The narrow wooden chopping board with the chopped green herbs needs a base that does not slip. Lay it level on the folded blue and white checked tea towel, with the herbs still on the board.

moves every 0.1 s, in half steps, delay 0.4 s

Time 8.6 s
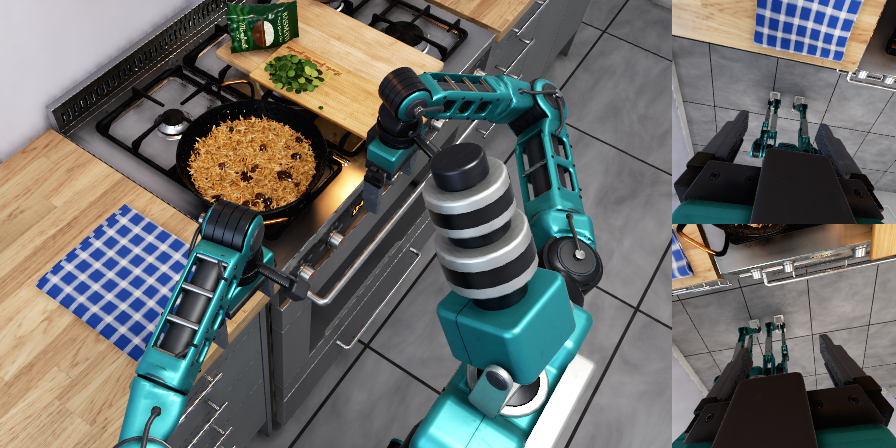C554 R534734437500600500558500582094e595710464 L478732374500600500557500582094e457698307

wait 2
R501502502501502502500 Le502492495
R502504506501504504500e514492499 L499500496
R504506509503504503497 L497500493e502486488
R505510513504506505500 L496500491
R507514517506508509494 L494500490
R509514522506510510500 L494500490
R510516526507512512500 L494500485
R512518530510514513500 L493500483
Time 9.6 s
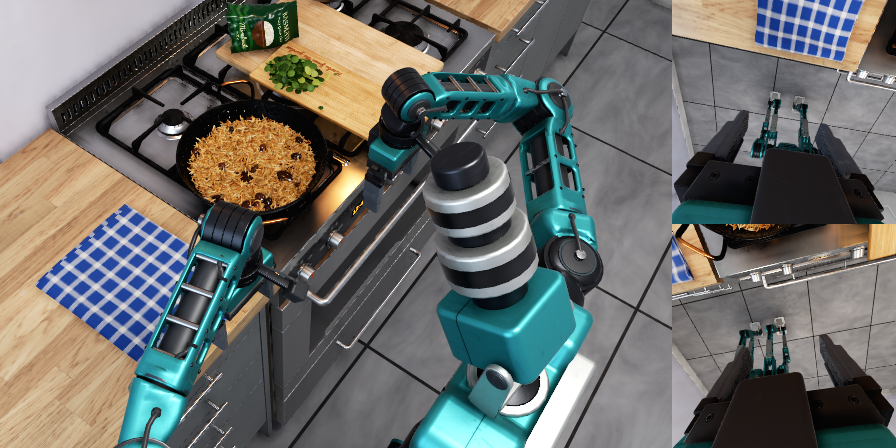C554 R535735439498600502560500580094e599710464 L477732373500600500557500582094e457695304

R513520532510514515495 L492500484
R513520532508514516500 L489500483
R513520532509512518497 L491500482
R513520532509512518500 L491500482
R513520532507512519500 L491498482
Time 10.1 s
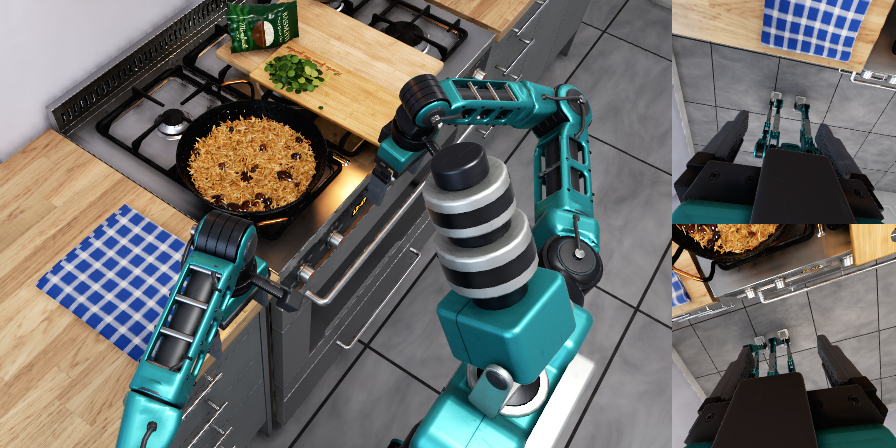C554 R537739445489599509568501574088e608712463 L476732370500600500557500582094e457696301

R512520530507512519500 L489500483
R512520530508510520495 L489500483
R513520532506510521500 L489500483e503496480
R513518532504510522497 L491500482
R512518530504510522500 L491498482e505492479
